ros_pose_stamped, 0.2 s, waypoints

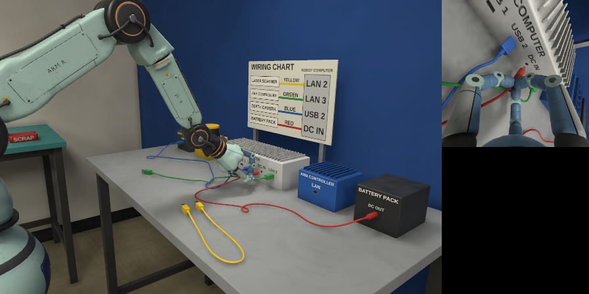R 681 37 40, 77 -7 -63, 24 -89 39, 1, tips 0 -10 133, 5 3 130, -8 6 133. Base. Camera 18 -729 381, 56 79 -24, 82 -58 0
pose: {position: {x: 0.6810, y: 0.0374, z: 0.0398}, orientation: {x: 0.880, y: 0.199, z: 0.411, w: 0.130}}
gripper: {position: 0.0013}
thumb: {thumb_x: 0.0000, thumb_y: -0.0099, thumb_z: 0.1327}
index: {index_x: 0.0050, index_y: 0.0030, index_z: 0.1302}
middle: {middle_x: -0.0084, middle_y: 0.0056, middle_z: 0.1326}
base: {forward: 0.0000, left: 0.0000, turn_left: 0.000}

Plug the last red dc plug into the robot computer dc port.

pose: {position: {x: 0.6899, y: 0.0371, z: 0.0392}, orientation: {x: 0.878, y: 0.204, z: 0.413, w: 0.129}}
gripper: {position: 0.0000}
thumb: {thumb_x: 0.0000, thumb_y: -0.0039, thumb_z: 0.1281}
index: {index_x: 0.0006, index_y: 0.0005, index_z: 0.1275}
middle: {middle_x: -0.0023, middle_y: 0.0007, middle_z: 0.1275}
base: {forward: 0.0000, left: -0.0003, turn_left: 0.000}
